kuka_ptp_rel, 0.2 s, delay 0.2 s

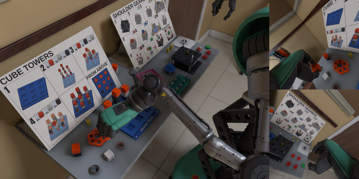R joints 92 74 -89 137 -126 65 -121, 431 -172 1034, 9 2 -100, 97 22 10, 40, tips 15 19 124, 21 74 125, 4 74 125, -12 75 122, -27 77 109. L joints -47 33 45 135 4 -86 75, 229 577 932, 4 24 -97, -18 -95 -24, 11, tips 15 -28 124, 15 -63 125, 7 -44 68, -10 -40 60, -21 -40 55. Torso joints 302. Camera -134 738 1519, 57 -41 -71, -58 -82 1

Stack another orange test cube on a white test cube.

R: PTP_REL {A1 0.07, A2 -0.02, A3 0.05, A4 0.03, A5 0.06, A6 0.08, A7 0.01}
R: GRIP(40.3)
L: PTP_REL {A1 -0.35, A2 -1.48, A3 0.29, A4 1.28, A5 2.56, A6 5.68, A7 -6.34}
L: GRIP(0.0)
L: SET_middle({middle_x 0.0, middle_y 0.0, middle_z -1.6})
L: SET_little({little_x -0.2, little_y -0.6, little_z -1.1})
